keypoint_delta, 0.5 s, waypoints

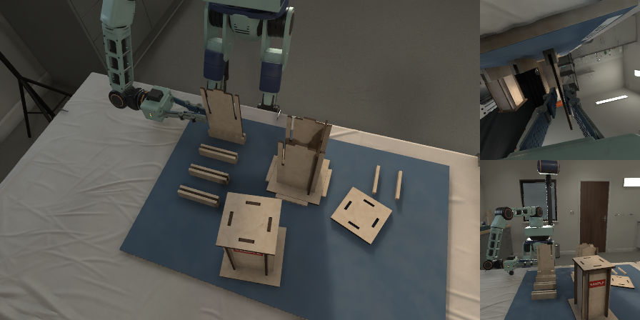R -172 734 627, 94 0 -34, 34 0 94, 17. Base. Camera 838, -6 85 53, 100 8 0

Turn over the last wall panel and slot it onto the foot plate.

R507500497500500501500500501 B500500500
